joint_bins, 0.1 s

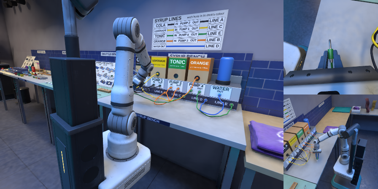R joints -23 1 122 34 63 -109, 359 250 91, -20 46 -87, 91 42 1, 14. Torso joints 331. Base. Camera -331 -458 348, 72 64 -27, 67 -74 4

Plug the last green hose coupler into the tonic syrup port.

133 127 125 128 127 138 0 128 128 128 128
